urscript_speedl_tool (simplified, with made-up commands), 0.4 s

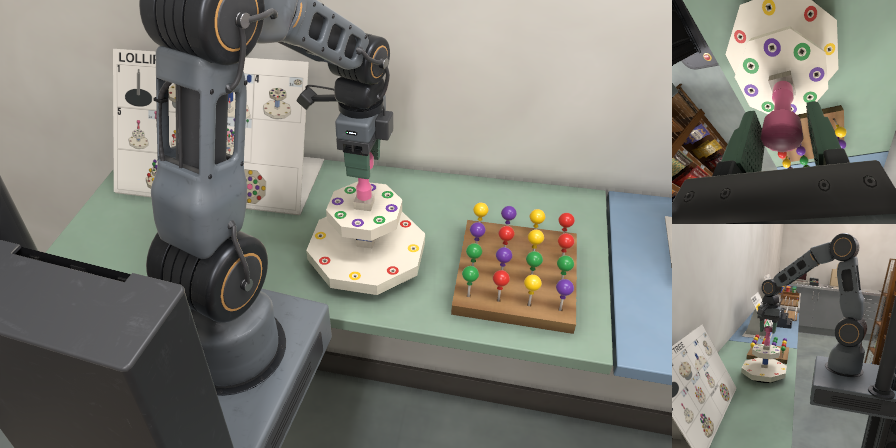R 3 664 891, 0 100 0, 33 0 94, 44. Base. Camera 894, -4 67 74, 100 6 0

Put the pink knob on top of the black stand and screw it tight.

speedl(in_tool([0.000, 0.000, 0.000, 0.00, 0.00, -0.37]), a=5)
rq_move(185)
set_base([0.000, 0.000, 0.000])
